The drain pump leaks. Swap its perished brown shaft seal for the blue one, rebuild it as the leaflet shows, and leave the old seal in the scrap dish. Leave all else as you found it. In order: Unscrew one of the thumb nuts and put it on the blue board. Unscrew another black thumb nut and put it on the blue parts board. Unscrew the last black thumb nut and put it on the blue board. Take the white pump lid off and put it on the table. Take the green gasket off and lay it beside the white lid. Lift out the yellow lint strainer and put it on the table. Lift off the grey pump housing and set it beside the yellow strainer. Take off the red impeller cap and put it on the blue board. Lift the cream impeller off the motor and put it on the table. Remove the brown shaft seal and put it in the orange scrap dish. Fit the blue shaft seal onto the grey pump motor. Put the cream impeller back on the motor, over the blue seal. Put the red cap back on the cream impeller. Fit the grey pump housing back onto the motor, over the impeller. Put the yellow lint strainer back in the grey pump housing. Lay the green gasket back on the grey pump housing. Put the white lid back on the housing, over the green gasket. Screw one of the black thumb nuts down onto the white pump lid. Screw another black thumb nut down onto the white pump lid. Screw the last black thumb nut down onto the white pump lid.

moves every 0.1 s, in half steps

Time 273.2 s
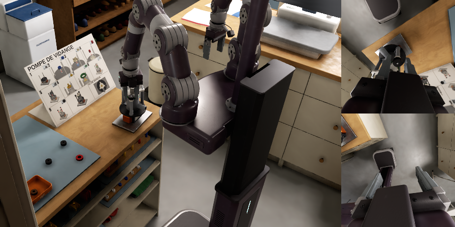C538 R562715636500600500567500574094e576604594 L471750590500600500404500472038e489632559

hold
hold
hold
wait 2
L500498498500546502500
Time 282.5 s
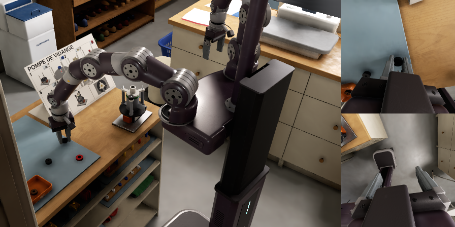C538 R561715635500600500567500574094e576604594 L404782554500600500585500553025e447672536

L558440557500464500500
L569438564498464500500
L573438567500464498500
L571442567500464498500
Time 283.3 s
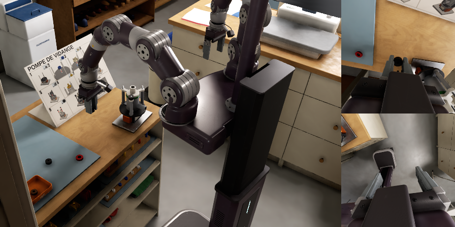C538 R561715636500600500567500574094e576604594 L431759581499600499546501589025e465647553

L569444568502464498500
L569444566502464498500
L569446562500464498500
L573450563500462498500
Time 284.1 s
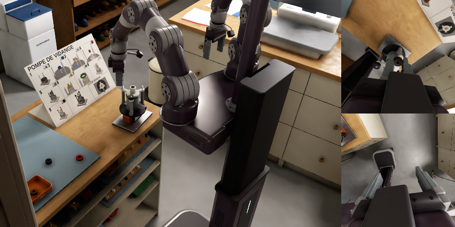C538 R562715636500600500567500574094e576604594 L459741608500600499495501600025e485637564

L513512514502470500500
L504510502502482498500
hold
L500498496500498500500
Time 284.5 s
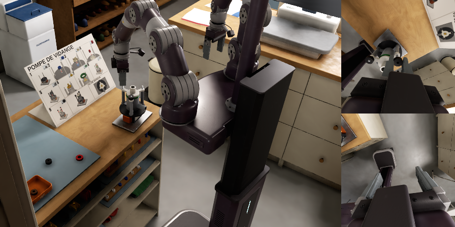C538 R561715636500600500567500574094e576604594 L460743610500600500480500598025e485638565

hold
hold
hold
hold
L498498496
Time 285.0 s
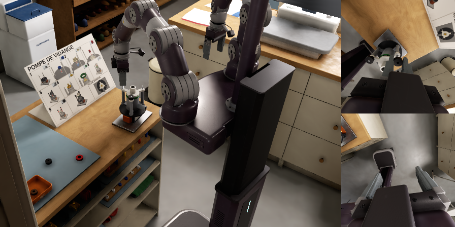C538 R562715636500600500567500574094e576604594 L460743610500600500480500598025e485638565

hold
hold
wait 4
L502502496
L504504496
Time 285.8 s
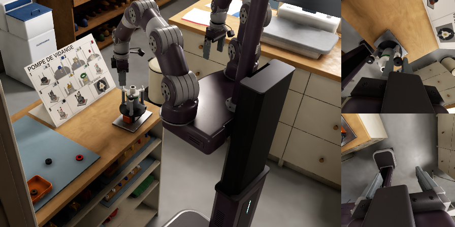C538 R562715636500600500567500574094e576604594 L460743609500600500480500598025e485638565

L504504496
L502502496
hold
hold
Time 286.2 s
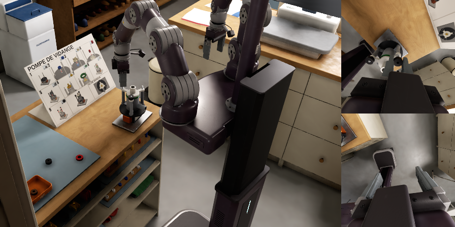C538 R562715636500600500567500574094e576604594 L461744609500600500480500598025e486639565

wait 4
L500500498
L500502498
L502504496
L502504496502500500500
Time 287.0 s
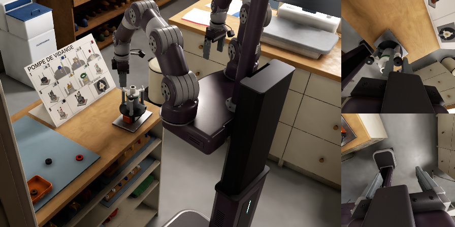C538 R562715636500600500567500574094e576604594 L461745609500600500480500598025e485639566

L502506496
L502508496
L502510496
hold
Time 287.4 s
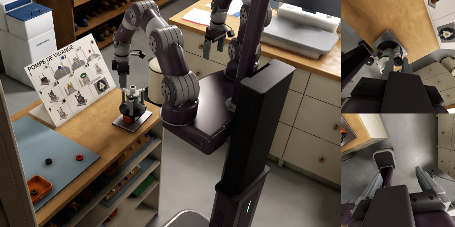C538 R562715636500600500567500574094e576604594 L461746609500600501480499598025e485640566

L502502498
hold
hold
hold
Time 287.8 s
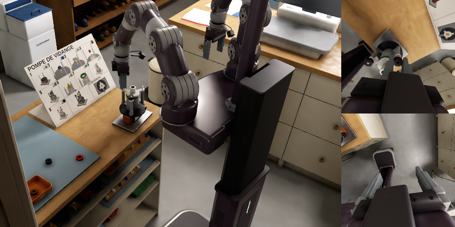C538 R561715636500600500567500574094e576604594 L461746609500600500480500598025e485640566

L502510498
L502520498500508500500
L502516500500546500500
L502506500500588500500
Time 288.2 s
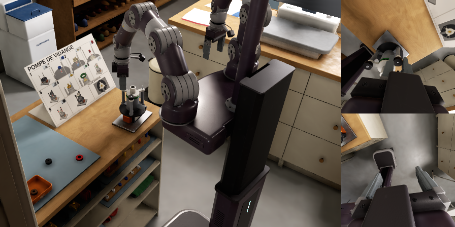C538 R561715636500600500567500574094e576604594 L460748609500600500493500600025e485641567

L504506500500610500500
L504506500500614500500
L504506500500614500500
L504506500500614500500
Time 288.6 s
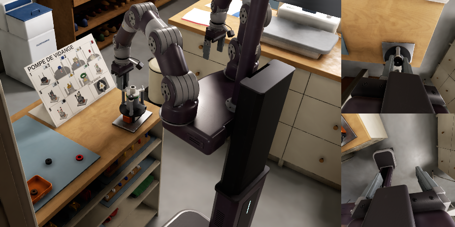C538 R561715635500600500567500574094e576604594 L461748609500600501560500580025e485642567

L506506501500614500500
L506506501500614500500
L506506501500614500500
L506506501500614500500
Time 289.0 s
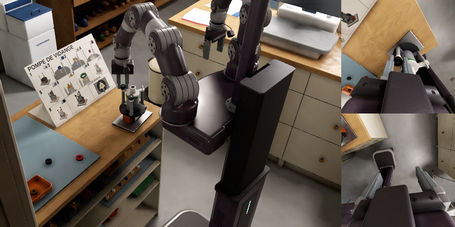C538 R561715635500600500567500574094e576604594 L461748609500600500599500510025e485642567

L506506501500614500500
L506504499500614500500
L506506499500616502500
L506506499500614502500
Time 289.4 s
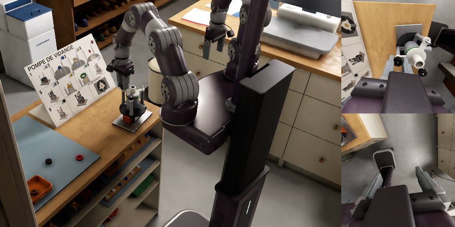C538 R561715636500600500567500574094e576604594 L461748609500600500567500426025e485642567

L506506497500614500500
L506506497500614500500
L506506497500614500500
L506506497500614500500
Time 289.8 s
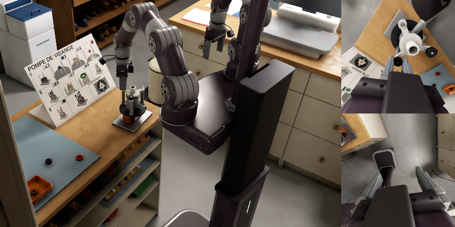C538 R561715636500600500567500574094e576604594 L461749609499600500490500400025e485642567

L506506497500616500500
L504506498500608498515
L506506499500568498513
L504504498500526500500
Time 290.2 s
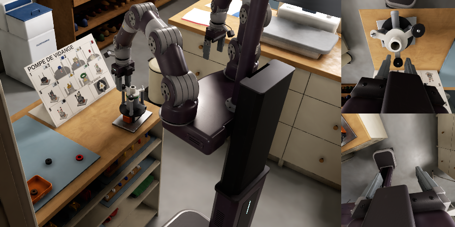C538 R561715635500600500567500574094e576604594 L461749609500600500430500428040e485642567

hold
L500498496500492500500
L500498496500454500500
L500498498500412500500
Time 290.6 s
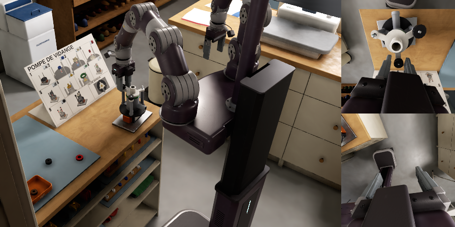C538 R562715636500600500567500574094e576604594 L462749609500600500437500423038e485642567

L500498500502390500500
L500500498500388500500
L500500496500388500500
L500498498500388500500
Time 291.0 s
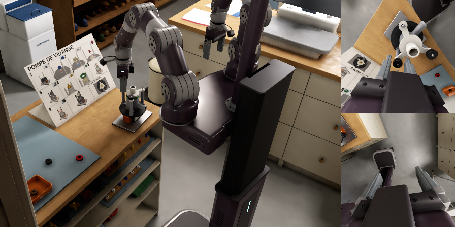C538 R562715636500600500567500574094e576604594 L462750609500600500513500401038e485642567

L500498498500388500500
L500498498500388500500
L500498496500386500500
L500496496500386500500
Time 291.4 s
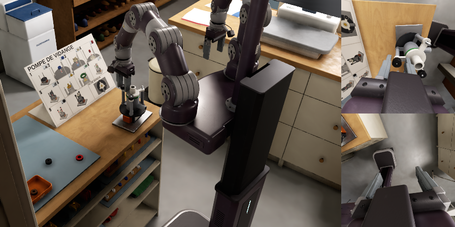C538 R562715636500600500567500574094e576604594 L462749609500600500575500434038e485642567

L500498498500388500500
L500498498500388500500
L500498498500388500500
L500498498502388500500
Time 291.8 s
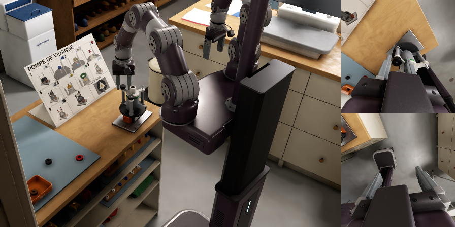C538 R562715636500600500567500574094e576604594 L462749609500600500598500522038e485642567

L500500498502388500500
L500500498500388498500
L500498498500388498500
L498498498500388500500
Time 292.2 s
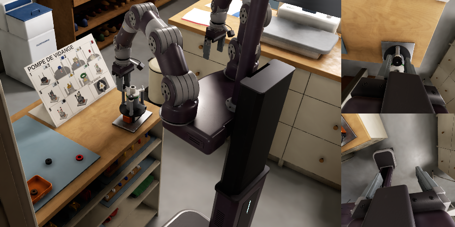C538 R562715636500600500567500574094e576604594 L461749609500600500559500581038e485642567

L500498498500386500500
L500498498500386500500
L500498498500388500500
L502498498500388500500
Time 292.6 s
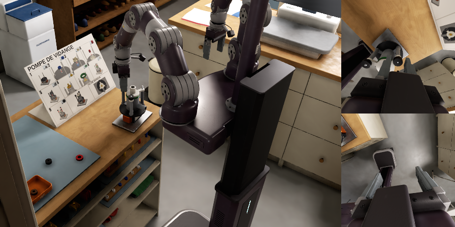C538 R562715636500600500567500574094e576604594 L461749609500600500470500595038e485642567

L502498498502388500500
L500498498502388500500
L500498498500388500500
L500498498500386500500
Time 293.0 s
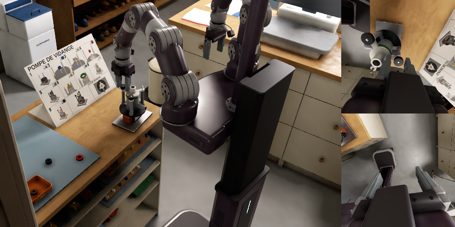C538 R562715636500600500567500574094e576604594 L461749610500600500409500542038e485642567

L500498498500388500500
L500500498500396500500
L500500498500434500500
L500498496500474500500
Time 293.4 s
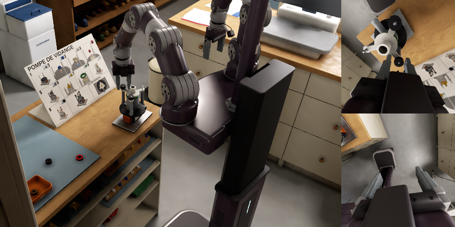C538 R562715636500600500567500574094e576604594 L461749610500600500403500477038e485642567

hold
L500498498500500500462
hold
L502500498500502500500
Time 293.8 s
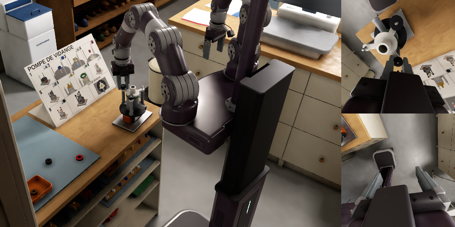C538 R561715636500600500567500574094e576604594 L461749610500600500404500472025e485642567

hold
hold
hold
L502498496500546500500
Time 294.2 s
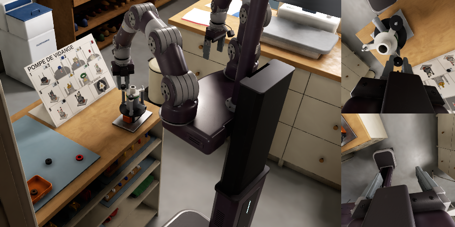C538 R561715636500600500567500574094e576604594 L461749610500600500404500472025e485642567

L502498496500592500500
L502498498500612500500
L504498498500612500500
L504498498502612500500
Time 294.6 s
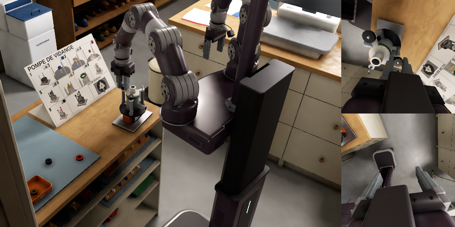C538 R561715636500600500567500574094e576604594 L461749610500600500410500544025e485642567

L502498496502614500500
L502498496500614500500
L502498496500612500500
L504498496502612500500
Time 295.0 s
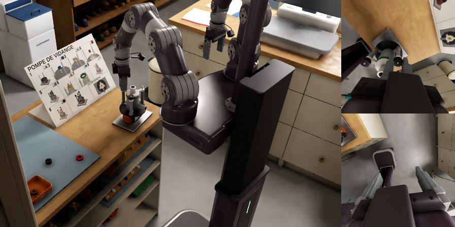C538 R561715636500600500567500574094e576604594 L461749609500600500483500598025e485642567

L504498496502612500500
L504498496500612500500
L504496496500612500500
L504498496500612500500
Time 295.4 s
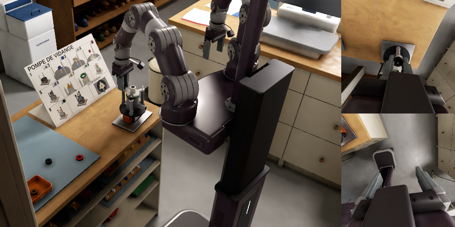C538 R561715636500600500567500574094e576604594 L461749609500600500561500579025e485642567

L504498496500614500500
L505498494500614500500
L505498494500612500500
L505498494500612500500
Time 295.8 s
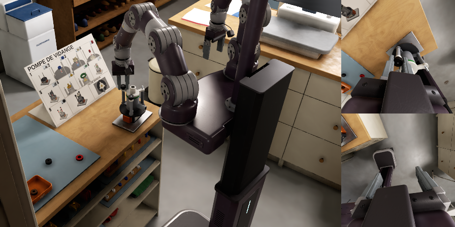C538 R561715636500600500567500574094e576604594 L461749609500600500600500509025e485642567

L503498494500612500500
L503498494500612500500
L503498494500614500500
L504498496500614500500
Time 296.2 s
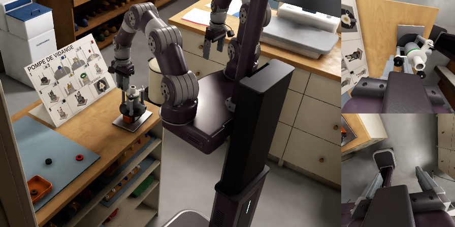C538 R561715636500600500567500574094e576604594 L461749609500600500573500432025e485642567

L504498496500612500500
L504498496500612500500
L504498496500612500500
L504498496500612500500
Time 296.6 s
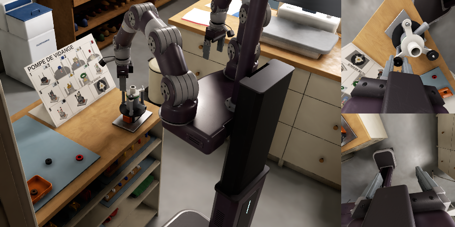C538 R561715636500600500567500574094e576604594 L461750609500600500510500401025e485642567

L505498494500612500500
L505498494500614500500
L504498496500606500514
L504498496500566500500
